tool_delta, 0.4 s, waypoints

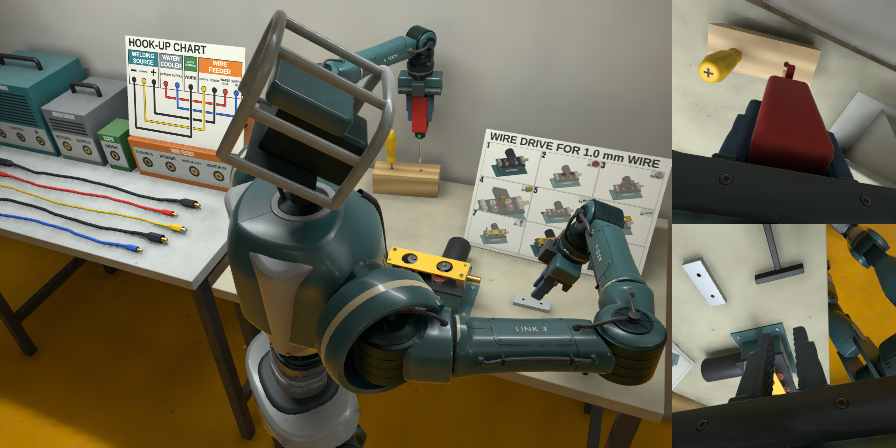R 332 869 818, -33 93 15, -40 0 -91, 19. L 159 792 1402, 0 100 -1, 97 0 -25, 42. Base. Camera 1045, -5 63 77, 100 8 0

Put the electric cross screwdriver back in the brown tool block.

R500500500 L504500513500501500483 B500500500
